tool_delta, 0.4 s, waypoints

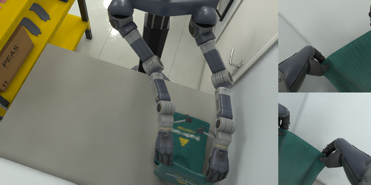R 197 1056 133, 10 80 -59, -17 -57 -80, 0, tips 22 42 124, 22 59 127, 4 55 126, -12 50 121, -28 51 109. L 374 1056 67, -10 82 -57, 24 57 78, 0, tips 19 -43 123, 17 -60 127, 4 -55 125, -12 -49 122, -28 -51 110. Base. Camera 1409, 6 91 40, 100 -6 0

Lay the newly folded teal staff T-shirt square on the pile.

R511418490500500500499t495515494i499486495m500495497r500500500l500500500 L497583487500500500499t502469483i503525490m501510495r500499500l500500500 B500500500
